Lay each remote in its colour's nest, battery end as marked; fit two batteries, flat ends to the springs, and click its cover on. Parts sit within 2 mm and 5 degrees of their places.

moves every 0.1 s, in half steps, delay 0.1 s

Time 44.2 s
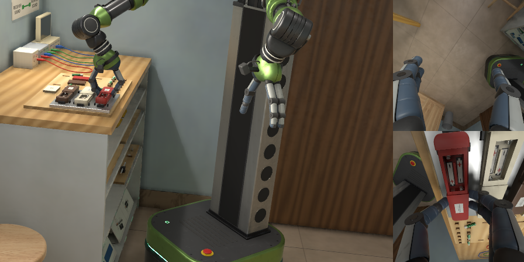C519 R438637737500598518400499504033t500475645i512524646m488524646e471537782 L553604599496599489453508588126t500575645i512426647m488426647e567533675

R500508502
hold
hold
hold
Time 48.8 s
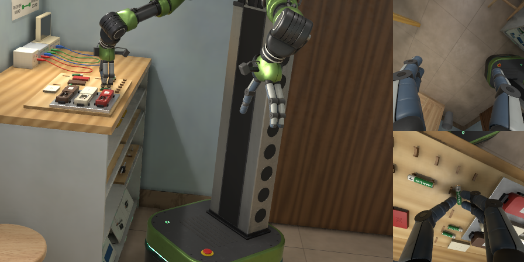C519 R432641773500600500541500409003t500490646i512510647m488510646e497548810 L553604598496599489453508588126t500575645i512426647m488426647e567533675

Ri500495500m500495500
Rt500502499i500499500m500499500
Rt500506497i500496498m500497498
hold
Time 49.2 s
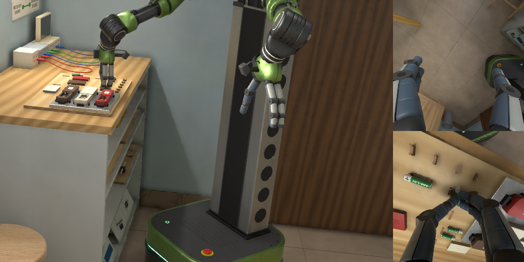C519 R432642773499600500541500409000t500493646i512508647m488508647e497548810 L553604598496599489453508588126t500575645i512426647m488426647e567533675

Rt500507497i500494498m500495498
R499502506
R498504510i500495498
hold
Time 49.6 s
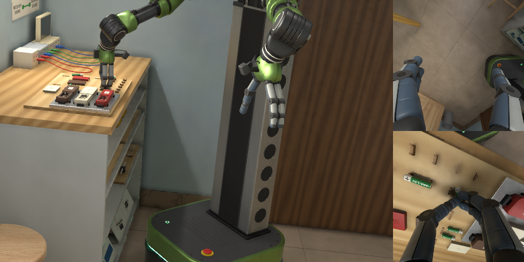C519 R432642773499600500541500409000t500496645i512507647m488507646e497548810 L553604598496599489453508588126t500575645i512426647m488426647e567533675

hold
hold
R499504504500506500500
R499504504500514500500
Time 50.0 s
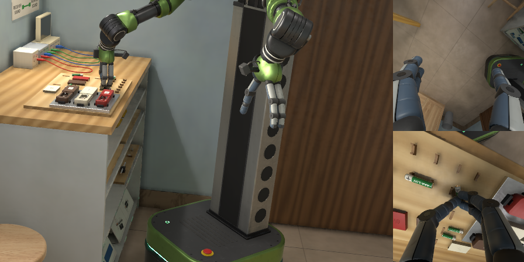C519 R431642773499600500541500409000t500496645i512508647m488508646e497548810 L553604598496599489453508588126t500575645i512426647m488426647e567533675

R502504502500526498500
R504504503500534498500
R510504504500538500500
R517504505500536500500
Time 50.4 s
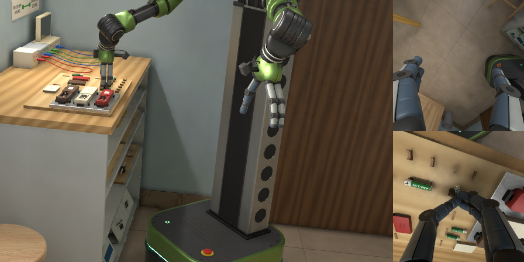C519 R432642773499600499524500403000t500496645i512507646m488508647e495548808 L553604598496599489453508588126t500575645i512426647m488426647e567533675

R525504506500528498500
R532504505500520498500
R538504506500514498500
R540504504500510498500
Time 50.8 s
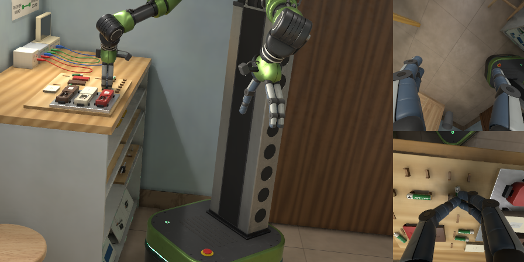C519 R436642774499600500510500400000t500496645i512507646m488507646e496548809 L553604598496599488453508588126t500575645i512426647m488426647e567533675

R538504504500508498500
R538504504
R534504504500498500500
R532504503500490500500
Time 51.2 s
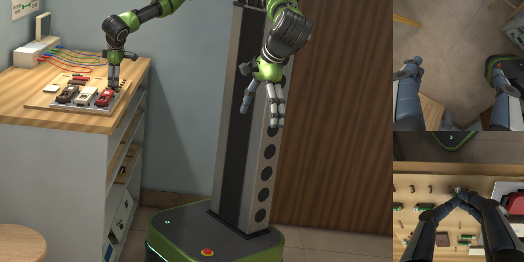C519 R442642774499600500507500400000t500496645i512507646m488507646e499548811 L553604598496599489453508588126t500575645i512426647m488426647e567533675

R528504505500478500500
R521504506500468498500
R517504507500460498500
R515504507500458498500
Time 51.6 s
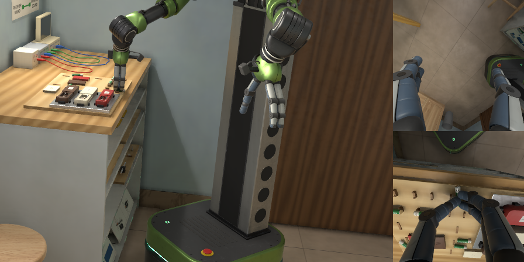C519 R445642774499600500520500402000t500496645i512507646m488507646e502549815 L553604598496599489453508588126t500575645i512426647m488426647e567533675

R513504506500456500500
R511504508500456500500
R509504510500454500500
R509504510500454500500
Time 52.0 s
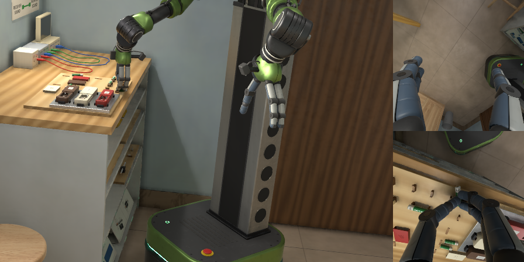C519 R447642774499600500545500411000t500496645i512507646m488507646e506548819 L553604598496599489453508588126t500575645i512426647m488426647e567533675

R507504509500454500500
R507504509500454500500
R507504509500454500500
R507504509500454500500
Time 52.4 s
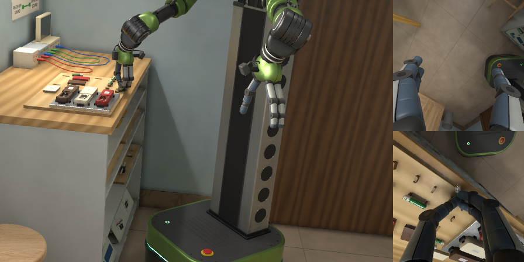C519 R448642775499600500568501426000t500496645i512507646m488507646e509548823 L553604598496599489453508588126t500575645i512426647m488426647e567533675

R504504511500456500500
R504504511500456500500
R504504511500454500500
R506504511500454500500
